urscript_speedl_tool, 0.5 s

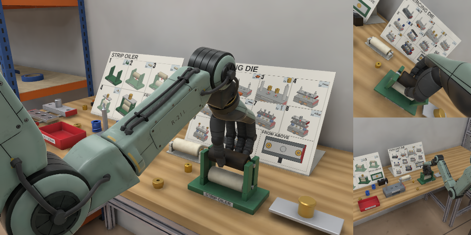R 117 326 654, 0 100 0, 58 0 82, 33, tips 20 30 148, 27 82 150, 6 82 150, -16 81 146. Base. Camera 428, 0 33 94, 100 1 0

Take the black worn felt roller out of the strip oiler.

speedl(in_tool([-0.040, 0.017, -0.110, 0.00, 0.00, 0.00]), a=5)
rq_move(216)
set_thumb([0.000, 0.000, 0.000])
set_index([0.000, 0.000, 0.000])
set_middle([0.000, 0.000, 0.000])
set_ring([0.000, 0.000, 0.000])
set_base([0.000, 0.000, 0.000])
